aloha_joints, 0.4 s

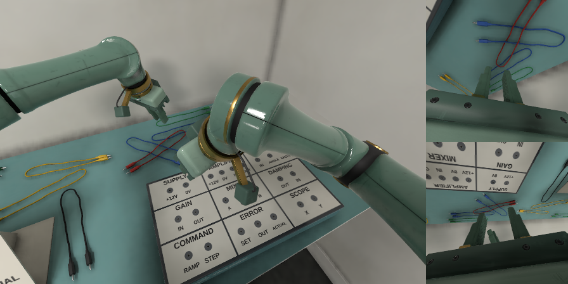R joints 76 17 -57 130 104 -136 102, 445 -1 223, 42 33 -85, -62 79 0, 40. L joints 105 21 -92 68 114 -85 34, 673 94 169, 23 -19 -95, 61 79 -1, 22. Torso joints 220. Base. Head -7 45. Camera 200 -10 525, 70 -9 -71, -12 -99 0
[1.824, 0.362, -1.602, 1.182, 1.982, -1.480, 0.596, 0.20, 1.331, 0.300, -1.001, 2.264, 1.810, -2.370, 1.787, 0.36, 0.220, 0.000, 0.000, 0.000, -0.123, 0.793]

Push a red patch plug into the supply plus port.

[1.637, 0.246, -1.503, 0.892, 1.868, -1.276, 0.140, 0.20, 1.243, 0.205, -0.950, 2.254, 1.670, -2.331, 1.607, 0.36, 0.221, 0.000, 0.000, 0.000, -0.123, 0.793]
